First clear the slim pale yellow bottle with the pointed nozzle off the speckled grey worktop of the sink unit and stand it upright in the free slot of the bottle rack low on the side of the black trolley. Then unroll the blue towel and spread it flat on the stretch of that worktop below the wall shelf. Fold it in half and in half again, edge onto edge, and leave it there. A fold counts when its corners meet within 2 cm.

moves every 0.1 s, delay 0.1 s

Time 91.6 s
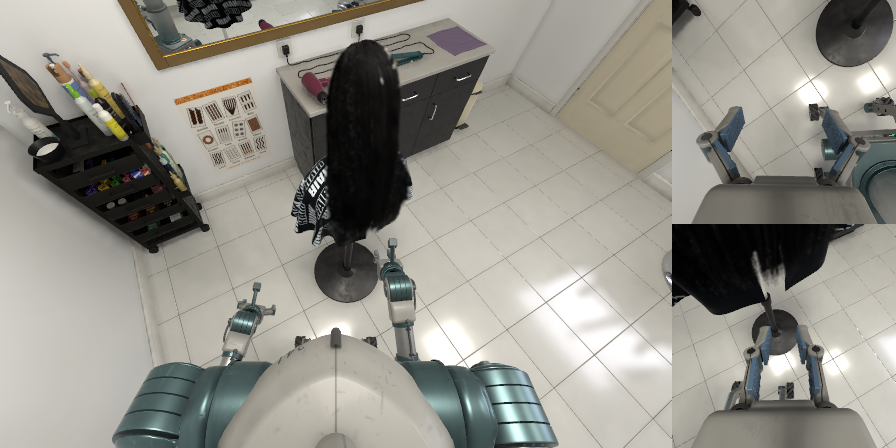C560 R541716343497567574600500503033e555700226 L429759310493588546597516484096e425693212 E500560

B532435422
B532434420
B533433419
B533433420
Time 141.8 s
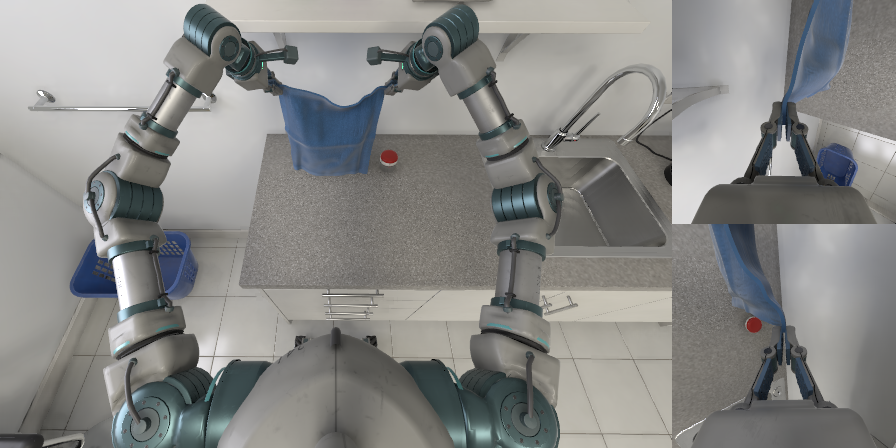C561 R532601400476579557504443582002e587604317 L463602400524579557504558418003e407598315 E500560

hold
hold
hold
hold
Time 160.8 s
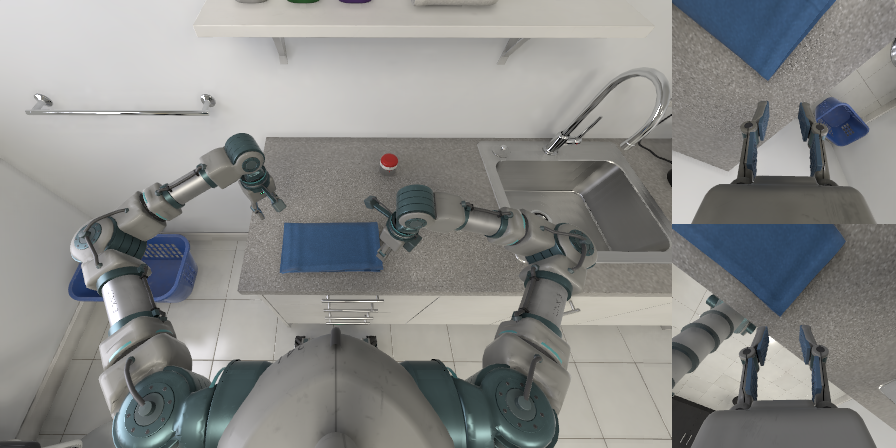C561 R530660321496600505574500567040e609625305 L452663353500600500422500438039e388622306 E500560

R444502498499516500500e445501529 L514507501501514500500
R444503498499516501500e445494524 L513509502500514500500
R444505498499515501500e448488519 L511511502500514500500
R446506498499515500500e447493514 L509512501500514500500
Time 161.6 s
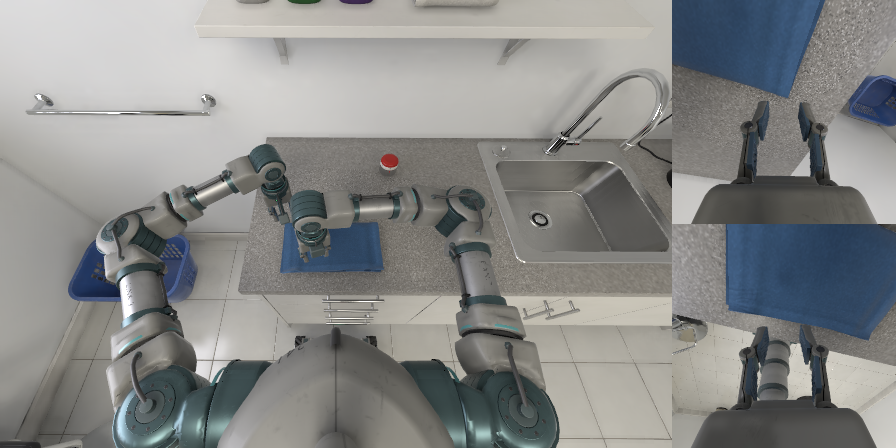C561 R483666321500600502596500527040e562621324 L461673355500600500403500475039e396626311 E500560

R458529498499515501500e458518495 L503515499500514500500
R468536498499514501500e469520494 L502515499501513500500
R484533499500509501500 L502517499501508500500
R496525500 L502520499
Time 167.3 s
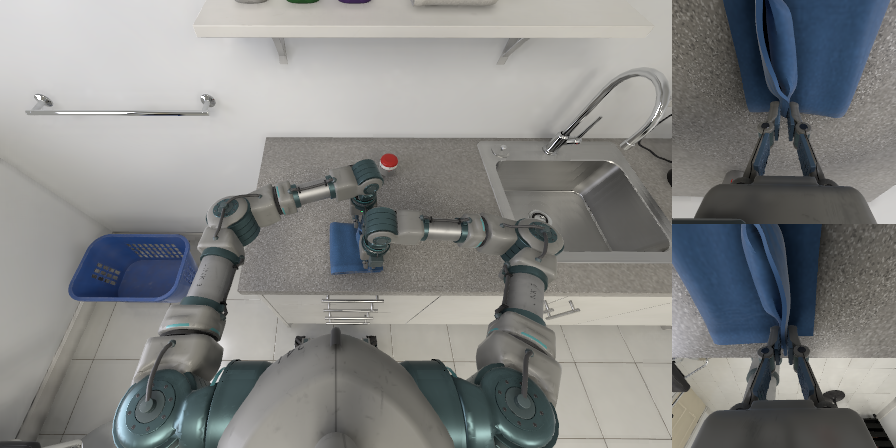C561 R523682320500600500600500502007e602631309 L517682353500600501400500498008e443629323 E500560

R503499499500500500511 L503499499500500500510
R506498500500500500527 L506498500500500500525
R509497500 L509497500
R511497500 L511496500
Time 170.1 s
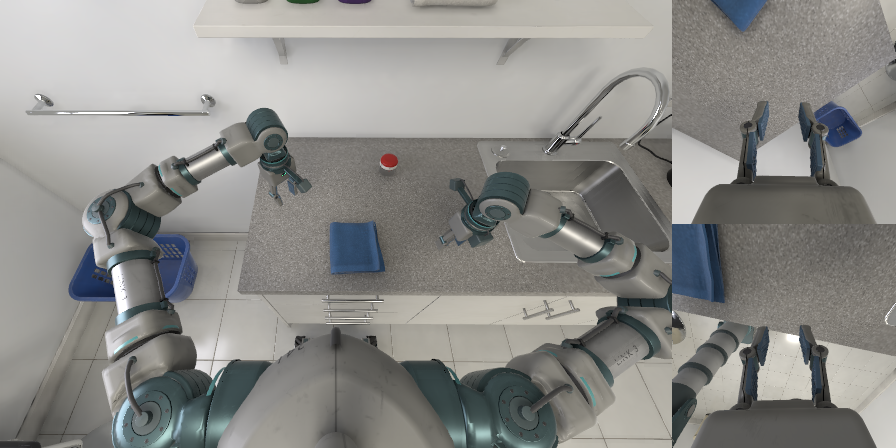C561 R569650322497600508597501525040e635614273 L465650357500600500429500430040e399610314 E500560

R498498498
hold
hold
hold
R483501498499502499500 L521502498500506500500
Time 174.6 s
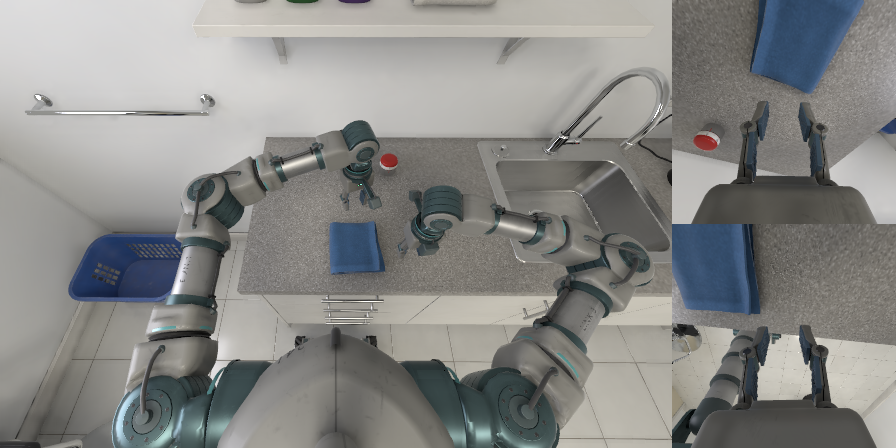C561 R547659320499600504599500514040e623616292 L512656355500600501407501464040e435612324 E500560

R524484501502496500500 L443490501499486501500
R525487501501497499500 L443493501500486501500
R526489501501497499500 L443493501500486500500
R527491501502496500500 L442494501499486500500
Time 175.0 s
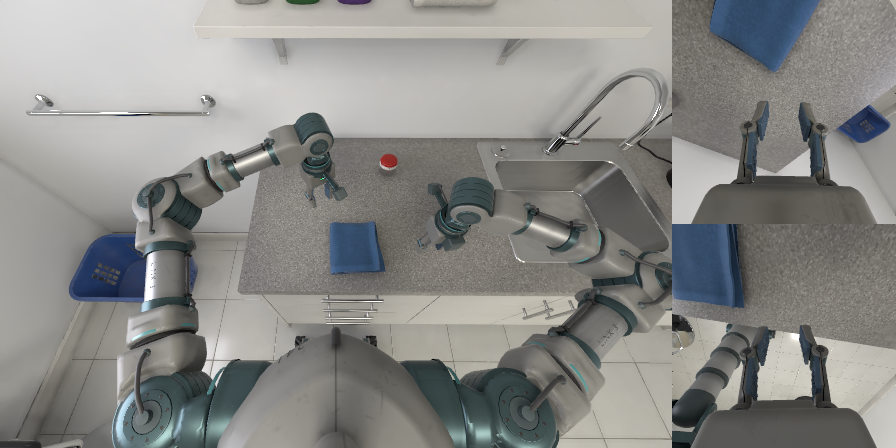C561 R559653321498600507598500520040e630614283 L485652356500600501417501444040e414611321 E500560

R525492501502496500500 L446495500499487501500e463498483
R515495500 L466497499499492501500
R505497500
L499500500500499500500
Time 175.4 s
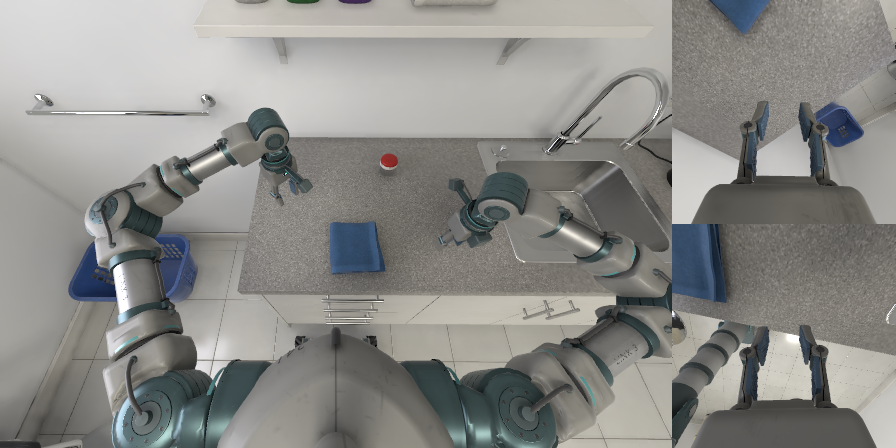C560 R569649321497600509597500525040e635614273 L465649357500600500428501430040e399610314 E500560

L500500500
hold
hold
hold
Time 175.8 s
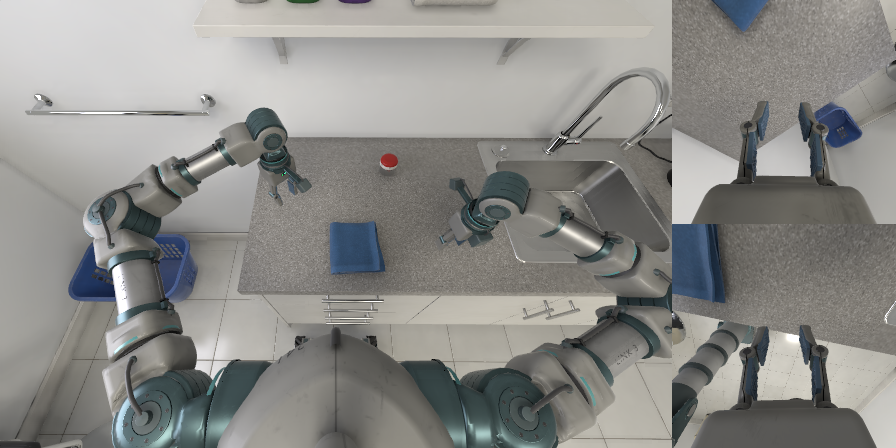C561 R569649321498600508597500525040e635614273 L465650357500600500429500430040e399610314 E500560

hold
hold
hold
hold
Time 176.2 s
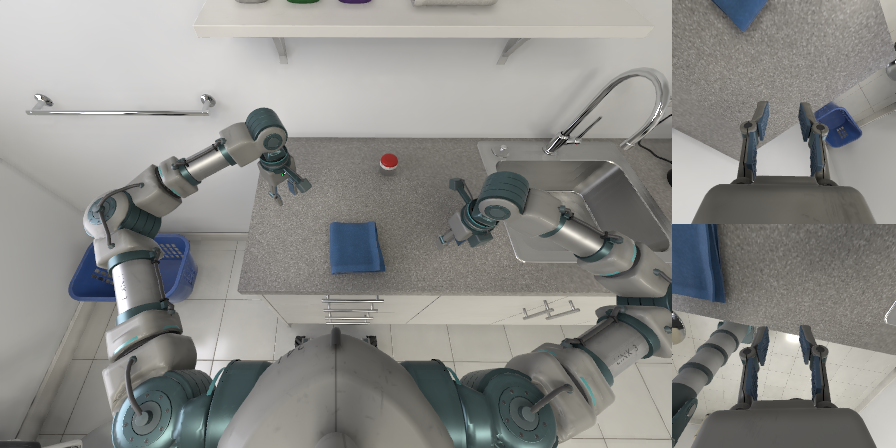C561 R569649321498600508597500525040e635614273 L465650357500600500429500430040e399610314 E500560

hold
hold
hold
hold
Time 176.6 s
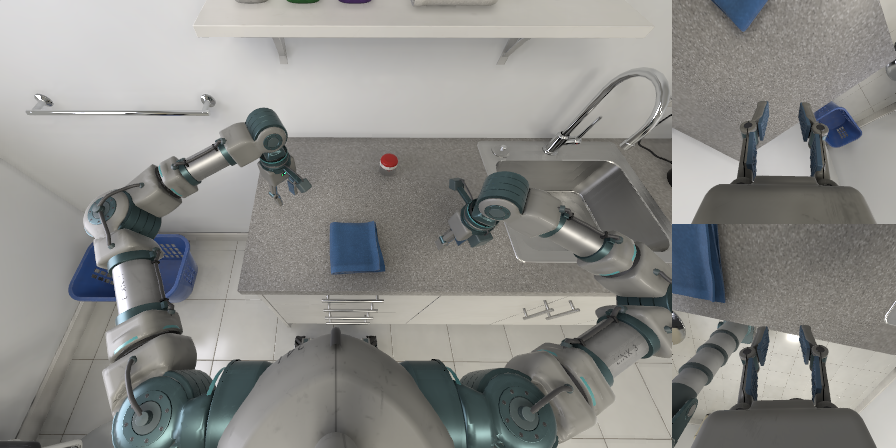C561 R569649321498600508597500525040e635614273 L465650357500600500429500430040e399610314 E500560

done
